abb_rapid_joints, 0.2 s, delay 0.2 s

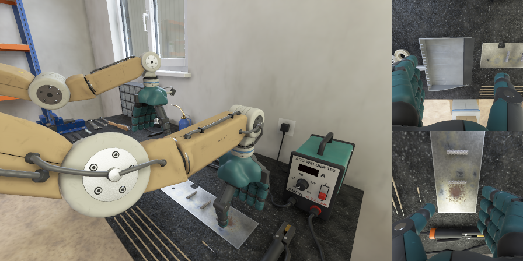R joints 51 22 45 20 -95 -1, 671 -349 76, 1 0 -100, 100 0 1, 98, tips 0 -63 181, 43 60 184, 14 60 184, -14 60 184, -43 60 184. L joints 67 0 49 10 -111 110, 674 69 212, 0 0 -100, 0 -100 0, 156, tips 0 97 180, 43 -93 183, 14 -93 183, -14 -93 183, -43 -93 183. Torso joints 526. Camera 275 -569 474, 67 66 -34, 70 -71 1
T_ROB_R: MoveAbsJ [51.0,22.2,45.2,20.5,-95.1,-1.4], vmax, fine, tool0;
T_ROB_R: g_MoveTo 97.9;
T_ROB_R: Set_thumb [0.0,-63.3,180.7];
T_ROB_R: Set_index [42.7,60.5,183.5];
T_ROB_R: Set_middle [14.2,60.5,183.5];
T_ROB_R: Set_ring [-14.2,60.5,183.5];
T_ROB_R: Set_little [-42.7,60.5,183.5];
T_ROB_L: MoveAbsJ [66.7,0.3,49.3,10.3,-110.7,109.8], vmax, fine, tool0;
T_ROB_L: g_MoveTo 156.4;
T_ROB_L: Set_thumb [0.0,96.6,180.2];
T_ROB_L: Set_index [42.7,-93.4,183.4];
T_ROB_L: Set_middle [14.2,-93.4,183.4];
T_ROB_L: Set_ring [-14.2,-93.4,183.4];
T_ROB_L: Set_little [-42.7,-93.4,183.4];
Set_torso [526.2];

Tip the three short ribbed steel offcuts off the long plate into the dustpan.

T_ROB_R: MoveAbsJ [51.2,22.2,44.9,20.4,-95.0,-1.5], vmax, fine, tool0;
T_ROB_R: g_MoveTo 99.1;
T_ROB_R: Set_thumb [0.0,-63.9,180.6];
T_ROB_R: Set_index [42.7,61.3,183.5];
T_ROB_R: Set_middle [14.2,61.3,183.5];
T_ROB_R: Set_ring [-14.2,61.3,183.5];
T_ROB_R: Set_little [-42.7,61.3,183.5];
T_ROB_L: MoveAbsJ [66.8,0.3,48.9,10.4,-110.5,109.8], vmax, fine, tool0;
Set_torso [527.3];
